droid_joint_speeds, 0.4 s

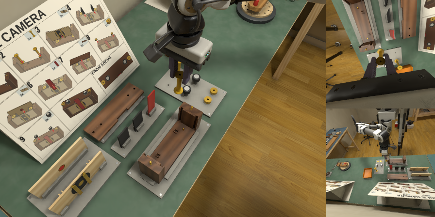R joints 38 112 -80 105 -66 94 -40, 675 152 163, 1 0 -100, 94 34 1, 24. Torso joints 556. Camera 381 416 636, 43 -31 -85, -58 -81 1

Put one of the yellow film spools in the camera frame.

[-0.02, -0.08, 0.14, 0.34, 0.00, 0.01, 0.39, 0.82, 0.001]
